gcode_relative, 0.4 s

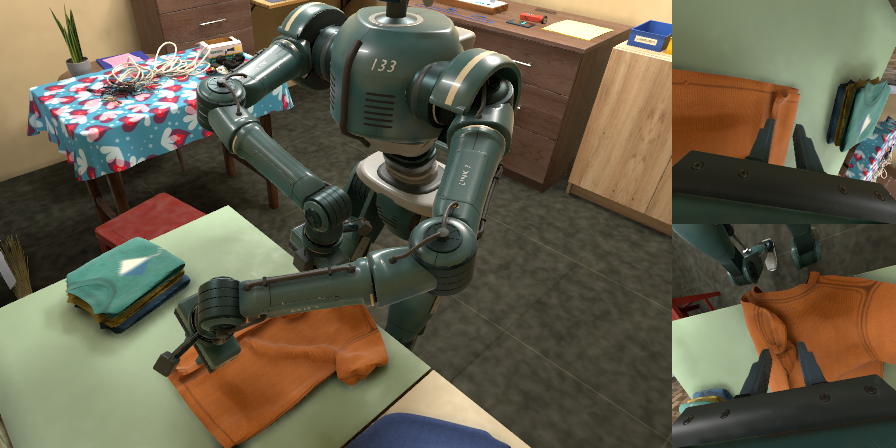R 337 106 80, 0 -24 -97, 0 97 -24, 36. L 576 94 76, 7 -51 -86, -1 -86 51, 27. Base. Camera 747 640 738, -53 -59 -61, -75 67 -1

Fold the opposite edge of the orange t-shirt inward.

T1 G91 G1 X-1.2 Y4.9 Z26.7 A5.3 B-0.2 C0.0 S35.5
T2 G91 G1 X-11.6 Y7.2 Z31.8 A11.2 B0.1 C0.5 S33.6
